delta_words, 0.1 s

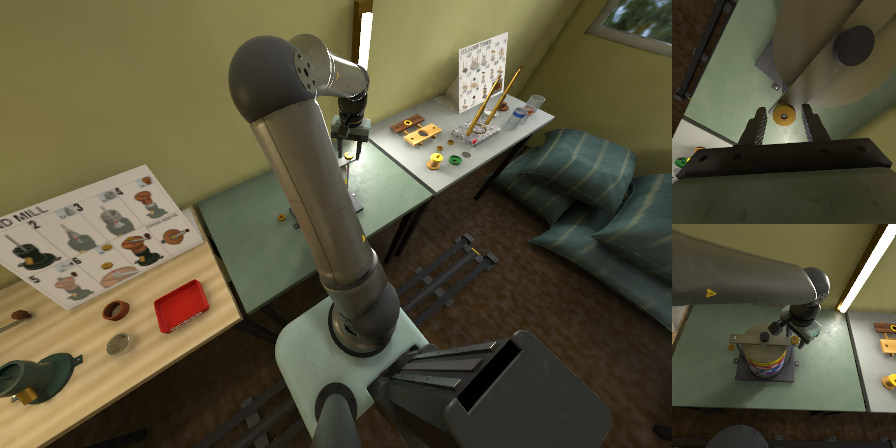R 43 499 595, 0 100 0, -98 0 19, 46. Camera 731, 0 84 54, 100 0 0

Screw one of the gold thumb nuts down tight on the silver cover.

R right 0 tipaway 0 close 1
